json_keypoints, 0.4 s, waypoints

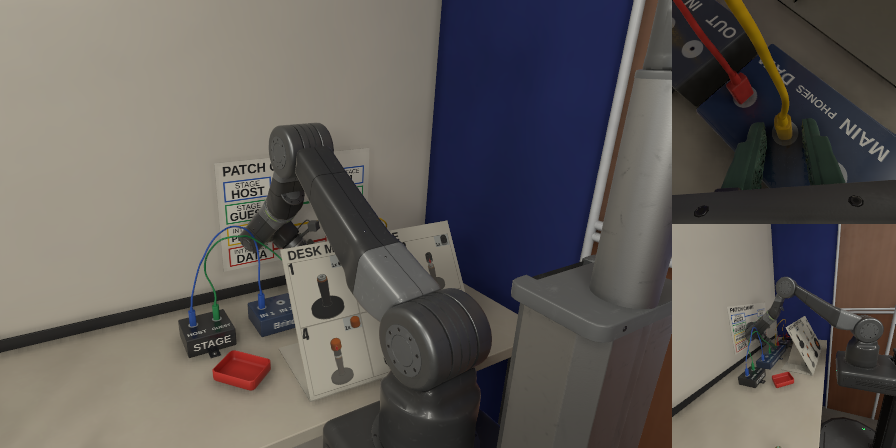R 612 -119 63, -47 -51 -72, -74 67 0, 28. Base. Camera -358 388 631, 83 -45 -34, -48 -88 1
{"arm": {"points": [668.3, -57.5, 149.2, 629.4, -135.3, 63.3, 594.1, -103.1, 63.3]}, "base": [0.0, 0.0, 0.000]}

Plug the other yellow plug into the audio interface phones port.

{"arm": {"points": [665.0, -61.6, 300.8, 662.1, -109.2, 188.2, 623.0, -81.8, 187.7]}, "base": [0.1, 0.2, 0.000]}
